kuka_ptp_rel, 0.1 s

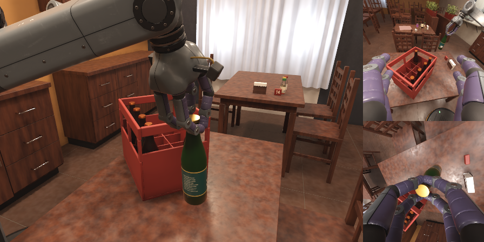R joints 11 68 17 74 -101 94 -48, 598 -629 1186, 35 20 -91, -79 -45 -40, 0, tips 23 -6 175, 22 6 175, -22 7 175, -22 -6 174. L joints -3 49 10 141 -95 59 -102, 470 53 1319, 50 -78 -37, -82 -57 8, 151, tips 22 88 176, 22 -88 176, -22 -88 176, -22 88 176. Torso joints 790. Camera 392 -1065 1388, 35 85 -38, 92 -38 0

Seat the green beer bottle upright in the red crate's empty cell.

R: PTP_REL {A1 0.08, A2 -0.02, A3 -0.11, A4 -0.09, A5 -0.02, A6 -0.05, A7 -0.06}
L: PTP_REL {A1 -0.09, A2 0.01, A3 -0.04, A4 -0.09, A5 0.02, A6 -0.10, A7 -0.17}
SET_torso({t1 4.3})
